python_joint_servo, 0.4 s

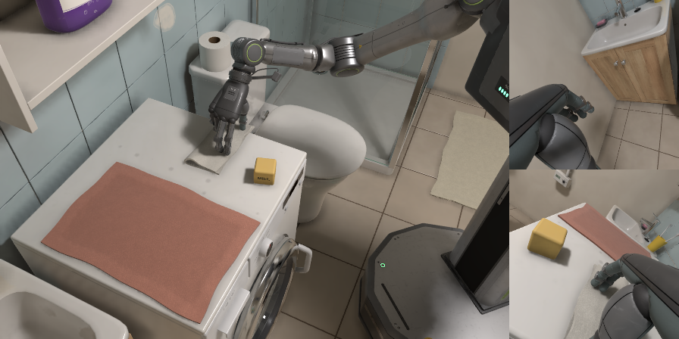R joints 27 37 85 63 -79 -38, 684 -394 25, 5 5 -100, 71 71 7, 96, tips 17 -3 148, 28 112 149, 7 111 149, -12 48 79, -25 46 71. L joints 31 49 98 46 -88 14, 688 496 165, 0 0 -100, -100 0 0, 114, tips 18 13 147, 25 -124 148, 5 -124 149, -15 -125 145, -33 -123 122. Torso joints 761. Camera 957 555 992, -22 -63 -75, -95 33 1
right.servo_j([0.463, 0.639, 1.477, 1.093, -1.373, -0.662])
right.gripper.move(0.096)
right.move_thumb(0.017, -0.003, 0.148)
right.move_index(0.028, 0.112, 0.149)
right.move_middle(0.007, 0.111, 0.149)
right.move_ring(-0.012, 0.048, 0.079)
right.move_little(-0.025, 0.046, 0.071)
left.servo_j([0.537, 0.863, 1.704, 0.795, -1.535, 0.248])
left.gripper.move(0.114)
left.move_thumb(0.018, 0.013, 0.147)
left.move_index(0.025, -0.124, 0.148)
left.move_middle(0.005, -0.124, 0.149)
left.move_ring(-0.015, -0.125, 0.145)
left.move_little(-0.033, -0.123, 0.122)
torso.move(0.761)

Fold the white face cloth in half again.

right.servo_j([0.477, 0.620, 1.462, 1.065, -1.383, -0.664])
right.gripper.move(0.114)
right.move_thumb(0.018, -0.016, 0.146)
right.move_index(0.028, 0.118, 0.149)
right.move_middle(0.007, 0.118, 0.149)
